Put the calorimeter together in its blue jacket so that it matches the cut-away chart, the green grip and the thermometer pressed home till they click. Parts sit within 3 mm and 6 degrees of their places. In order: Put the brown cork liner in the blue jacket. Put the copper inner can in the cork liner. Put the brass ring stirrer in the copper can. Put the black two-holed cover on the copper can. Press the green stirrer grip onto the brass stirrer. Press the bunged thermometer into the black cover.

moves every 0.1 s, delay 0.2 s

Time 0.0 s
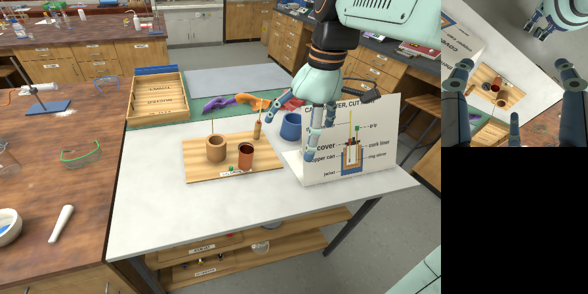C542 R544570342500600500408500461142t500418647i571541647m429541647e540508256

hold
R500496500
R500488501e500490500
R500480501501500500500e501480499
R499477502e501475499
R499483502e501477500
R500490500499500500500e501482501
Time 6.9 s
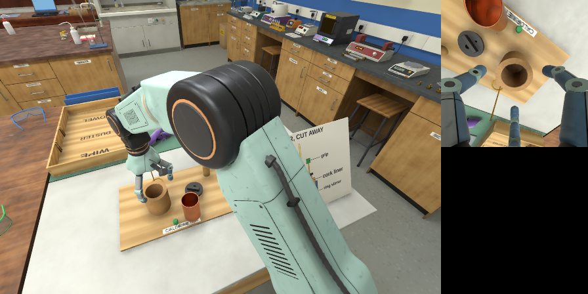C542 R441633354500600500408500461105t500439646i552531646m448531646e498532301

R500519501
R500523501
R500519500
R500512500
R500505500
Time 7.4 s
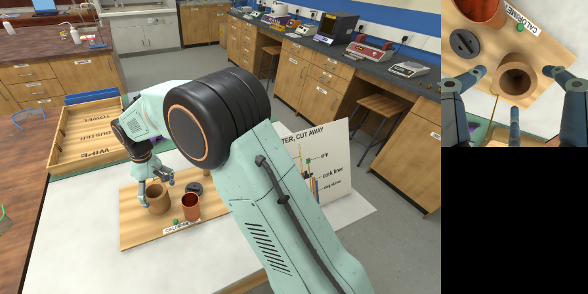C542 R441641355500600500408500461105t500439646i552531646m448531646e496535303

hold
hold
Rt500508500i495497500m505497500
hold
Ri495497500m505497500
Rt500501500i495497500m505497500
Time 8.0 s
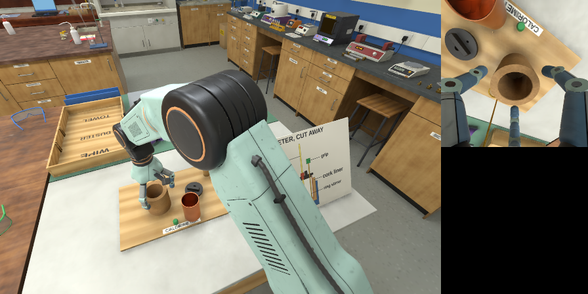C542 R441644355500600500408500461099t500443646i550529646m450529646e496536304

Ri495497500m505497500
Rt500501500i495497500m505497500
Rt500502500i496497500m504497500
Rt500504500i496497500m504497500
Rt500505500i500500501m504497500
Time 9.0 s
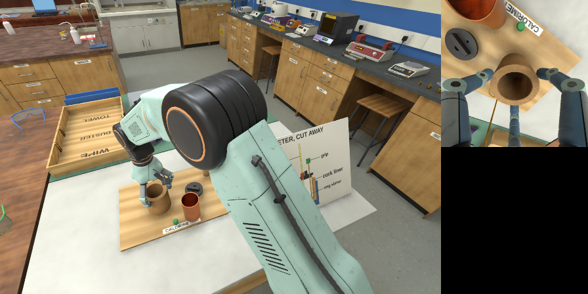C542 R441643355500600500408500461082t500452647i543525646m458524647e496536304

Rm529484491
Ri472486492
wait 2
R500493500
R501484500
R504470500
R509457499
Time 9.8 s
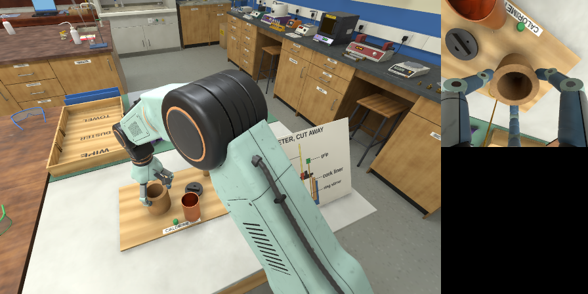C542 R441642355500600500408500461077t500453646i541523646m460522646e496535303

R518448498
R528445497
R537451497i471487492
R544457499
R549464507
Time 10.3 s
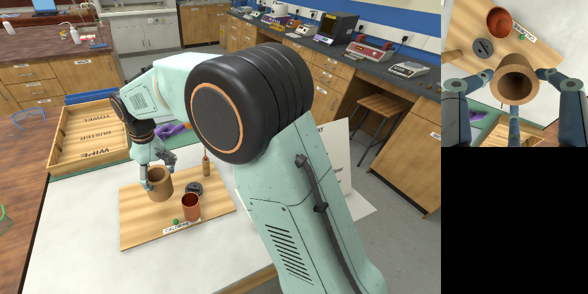C542 R449619354500600500408500461077t500453646i541523646m460522646e506525296

R553470516
R554481526
R553492533
R550501540
R547507543
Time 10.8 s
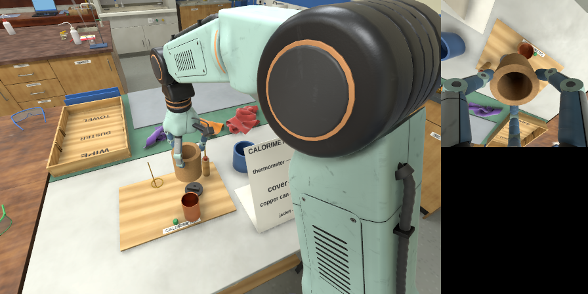C542 R475601360499600500408499461077t500453646i541524646m460522646e522516289

R544512545
R543515546
R543517547
R542517547
R540517545501500499500
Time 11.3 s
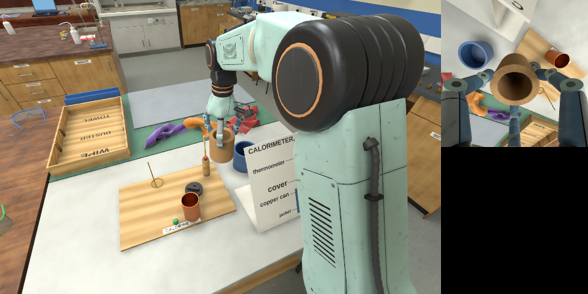C542 R501604383499600499408499461077t500453646i541524646m460522646e527521303

R536516540
R528518531
R520520521
R510517511
R503513504i471488492
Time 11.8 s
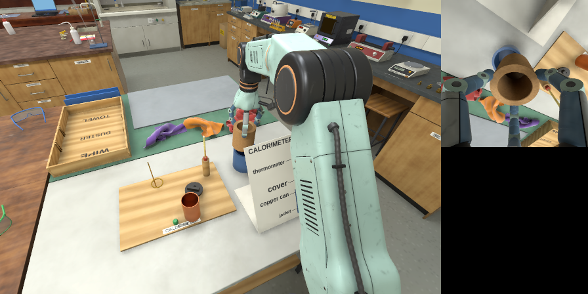C542 R521614404500600499408499461077t500453646i541524646m460522646e533534320

hold
hold
R500500500
hold
hold
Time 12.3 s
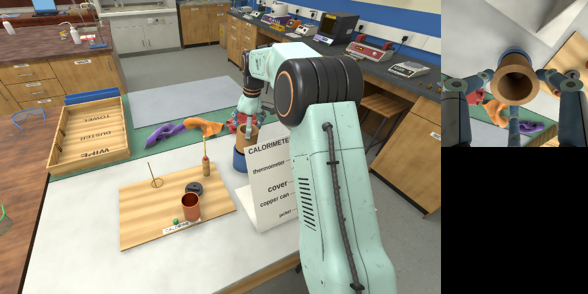C542 R524619407500600500408500461077t500454647i541524646m460522646e534537323

hold
R500501500m528486492
R500504500
R500505500500500499500
R500505500
R500505500
R501506499
hold
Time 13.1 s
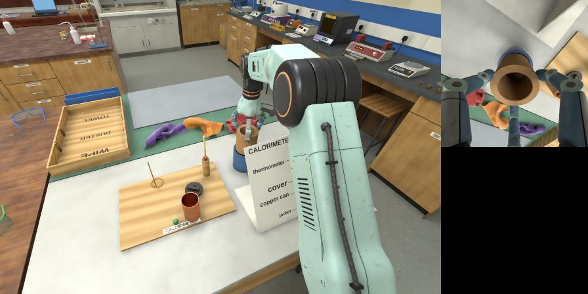C542 R524621408501600500408501461077t500454647i541525646m460522646e533537324

hold
hold
R500506500
R499513500
R499521500
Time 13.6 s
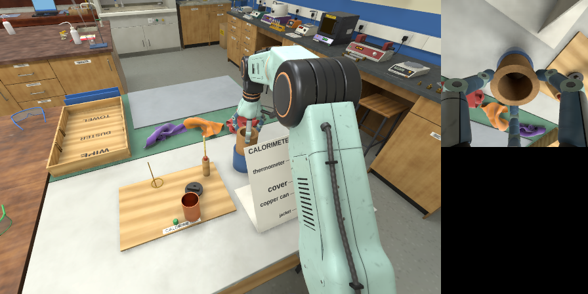C542 R525623407501600500408501461077t500454647i541525646m460523646e534537324

R500527500
R501529499
R501526499
R501518500
R500511500
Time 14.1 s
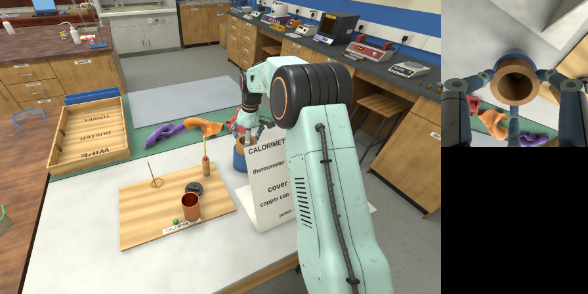C542 R524635407501600500408501461077t500454647i541525646m460523646e533541327

R500505500
hold
Rm529487491
hold
Rt500515497i478490496m522490495
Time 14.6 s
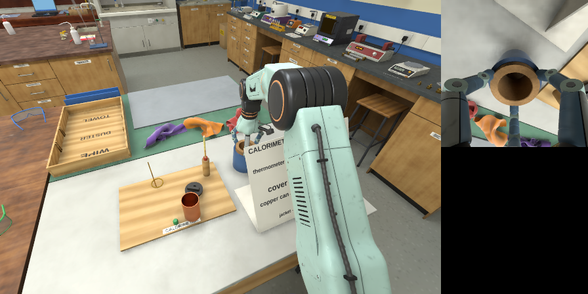C542 R525640407501600500408501461077t500454647i541525646m460523646e533542328

R500501500t500505499i492496499m508496499
Rt500499500i501500500m499500500
Rt500497500i503501500m498501500
Rt500495500i504502500m496502500
Rt500488500i510505500m491506500
Rt500490500i507504500m489507500
Rt500495500i504502500m493505500
Rm499501500
R499494500
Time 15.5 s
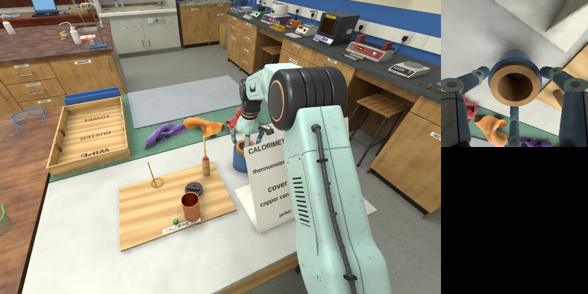C542 R525641407501600500408501461099t500442647i550529646m450528647e533543328

R499486500
R499472500m501499500
R498460498t500505500i495497500m505497500
R491452490m509494500
R483451481t500509500i495497500m505497500
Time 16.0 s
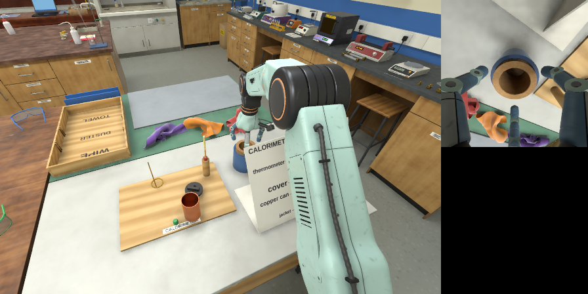C542 R524634407501600500408501461101t500442647i550530646m449530647e533540326

R474460471t500502500i496497500m504497500
R467471463i496497500m503499500
R464483458499500501500t500499500i500499500m501500500
R463492454t500507500i493496500m507496500
R461501452t500504500i499499500m501499500
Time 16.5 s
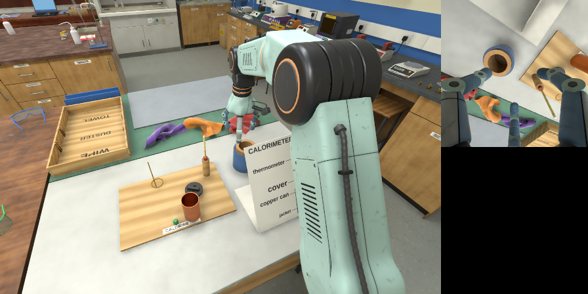C542 R513611395501600501408501461085t500448647i543525646m457525646e530527312

R461508451t500507499i490494499m510494499
R461510452t500499500i501501500m498501500
R463510454
R464511454
R465513455
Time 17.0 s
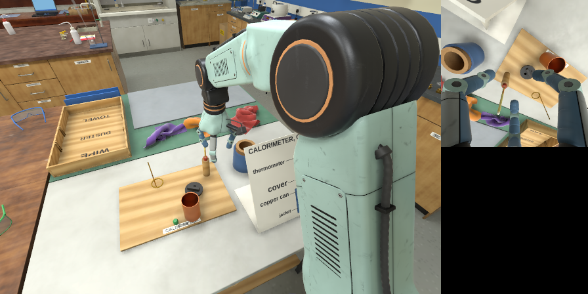C542 R492612369501600501408501461071t500454646i537521646m463521646e525518295

R470521463
R476529472
R484530483
R492528491
R498521497500500501500
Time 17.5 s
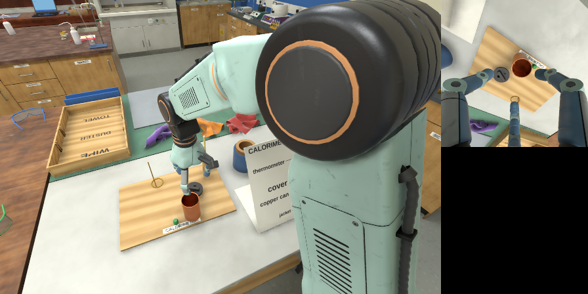C542 R475622348501600500408501461080t500452647i541524646m459524647e520516288

R500514499
R500507500
hold
hold
hold
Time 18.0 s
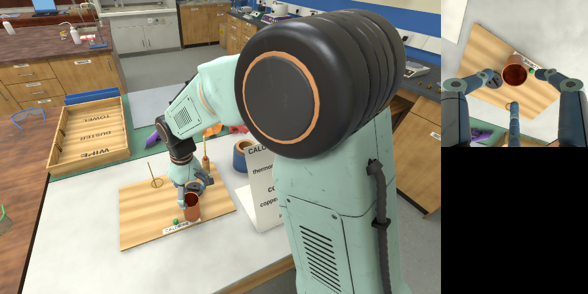C542 R472632345500600500408500461080t500452647i541524646m459524647e517518291

hold
R500505499
R500512499
R500518499
R500521500
R500518500
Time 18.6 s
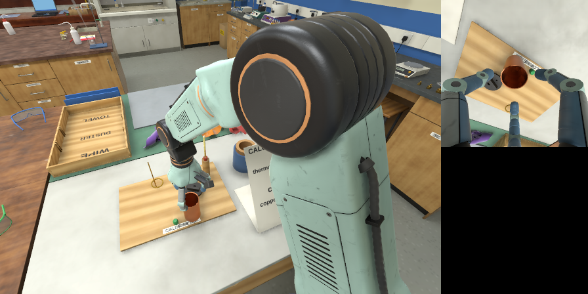C542 R472636345500600500408500461080t500452647i541524646m459524647e516519292

R500512499
R500505499
hold
hold
Rt500505500i496497500m504498500
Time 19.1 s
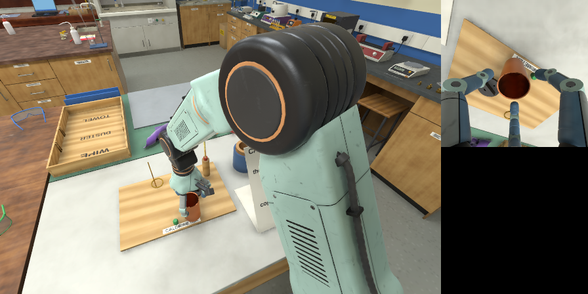C542 R472643345500600500408500461080t500452647i541524646m459524647e513521295

hold
Rt500505500i496497500m504498500
Rt500505500i496498500m504498500
Rt500505500i496498500m504497500
Rt500505500i496498500m504497500
Rt500505500i496498500m504497500
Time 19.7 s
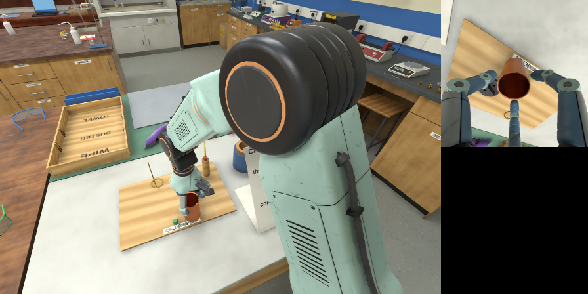C542 R472643345500600500408500461069t500458647i537521646m463522647e513521295

Rt500505500i496498500m505498500
Rt500505500i496498500m505498500
Rt500499500i496498500m505498500
Rt500501500i500499500m501500500
Rt500508498i492495498m508495498
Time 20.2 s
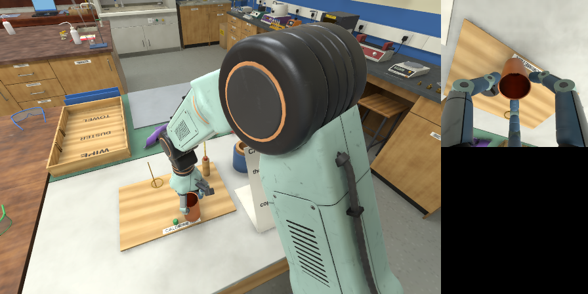C542 R472643345500600500408500461056t500465647i531518647m469518647e513521295

Rt500516495i483491494m516491494
Rt500520493i477487490m522487490
hold
R500500500
hold
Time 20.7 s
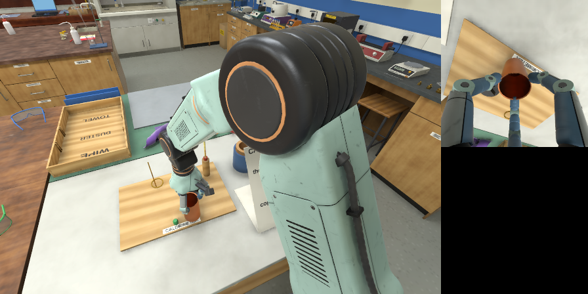C542 R472643345500600500408500461052t500467646i530518646m471517646e513521295

hold
R500493500
R500486501
R503475504
R509466510
R520464523
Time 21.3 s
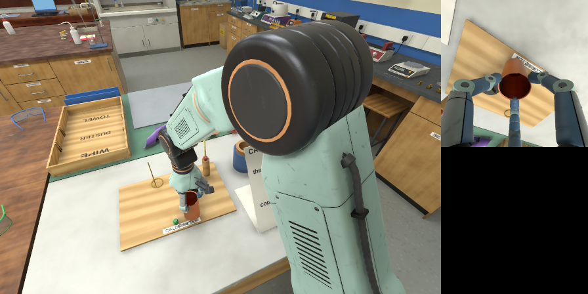C542 R472640345500600500408500461051t500467646i530518646m471517646e514520294

R529467535
R533470541
R534474541
R534477541500500500500
R535480542i479486491m520487491
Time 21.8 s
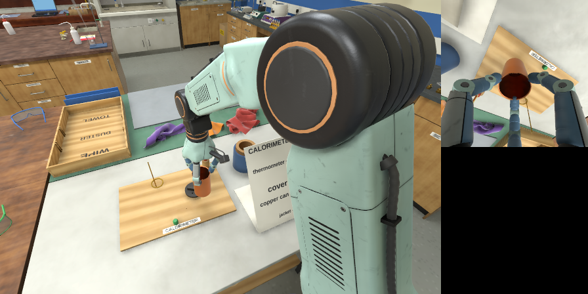C542 R484622359499600500408499461051t500467646i530518646m472517646e522517293

R537482545
R539485547
R539490546
R538495545500500500500
R536497543
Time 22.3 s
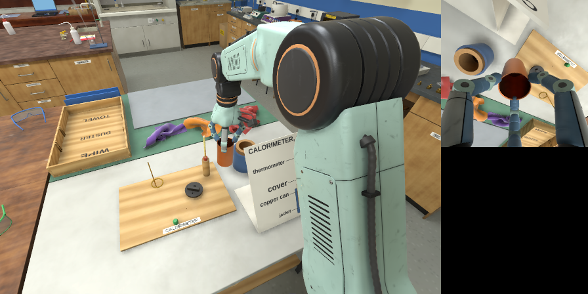C542 R504611383499600499408499460051t500467646i530517646m472517646e528522304

R532499538
R524505529
R515512519
R507513510
R502510503
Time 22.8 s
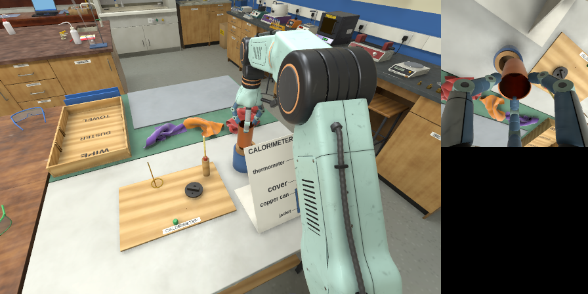C542 R522610404499600499408498460051t500467646i530517646m472517646e534533320

R500505500
hold
hold
hold
hold
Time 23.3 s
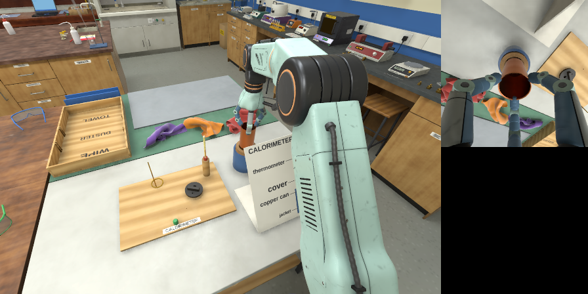C542 R525615407499600499408499460051t500467646i530517646m472517646e534536323

Ri480485491
hold
R500501500
R499504501
R500505501500500499500
R500505500
R500505500
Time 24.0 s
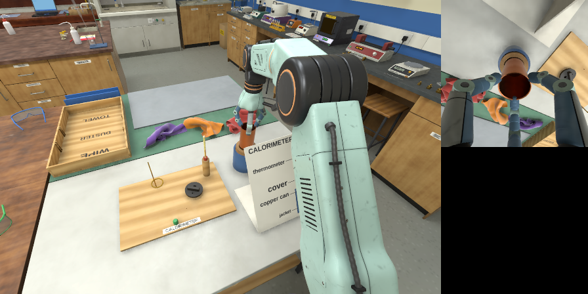C542 R524616407499600499408499460051t500466646i530517646m472517646e534536323

R500504500
hold
hold
R500500500
R500506500
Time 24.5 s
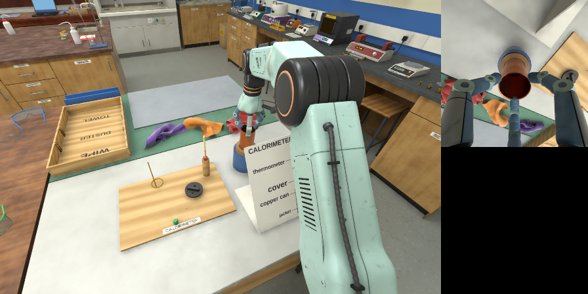C542 R524618407500600499408500460051t500466646i530517646m472517646e534537323

R500513500
R500521500
R500527500
R500528501
R499527500
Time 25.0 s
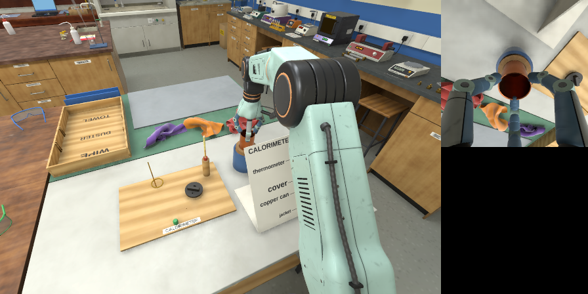C542 R524625407500600499408500460051t500466646i530517646m472517646e534538324

R499520500
R500511499
R501505499
hold
hold
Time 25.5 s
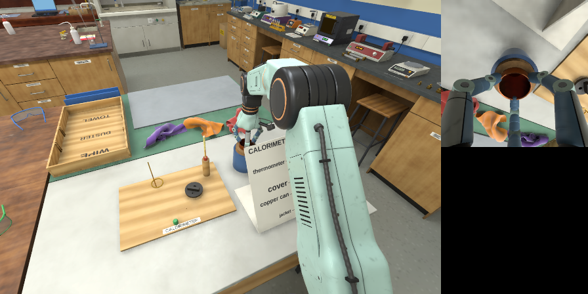C542 R524636407500600499408500460051t500466646i530517646m472517646e533541327

hold
R499500500t500509498i489492497m510493497
R499501500t500499500i499500500m501500500
R500501500t500498500i502501500m498501500
Rt500497500i503502500m497502500
Rt500491500i508505500m491505500
Rt500491500m491505500
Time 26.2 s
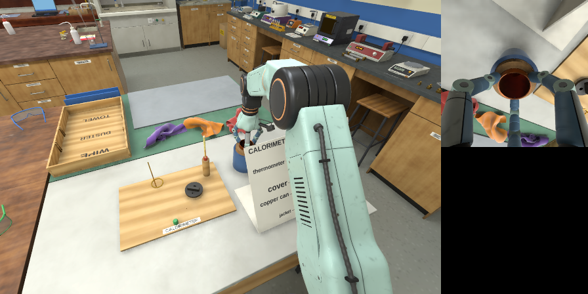C542 R524637407500600499408500460055t500464647i532518647m470517646e533541327

Rt500494500i505503500
hold
R500499500m499500500
R500494500
R500487500500502500500t500506500i495497500m505497500
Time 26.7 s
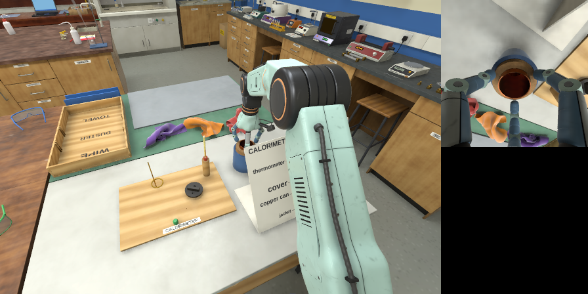C542 R524636407500600499408500460074t500455647i539522647m461523646e533541327

R495476500500510500500t500512500i489494500m510494500
R487467500500518500500t500512500m510494500
R470468501500524500500t500513500i489494500m510494500
R455475502500529500500t500513500i489494500m510494500
R447481501500530500500t500511500i489494500m510495500
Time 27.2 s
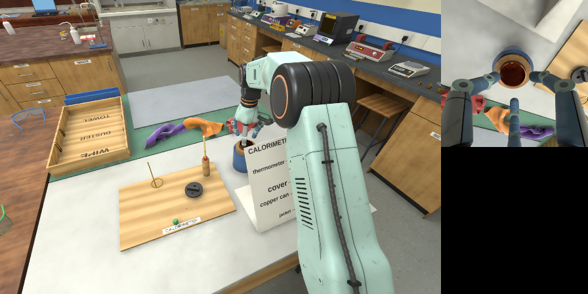C542 R522626407500600500403500474055t500465647i531518647m469518646e532539325

R446484500499530500500t500506500i495497500m506497500
R447484497500531500500t500503500i496498500m504498500
R448485494500531500500t500503499i497498499m502499499
R449488491500530501500t500507497i491495496m508495497
R449492488500530501500t500499500i499499500m502499500
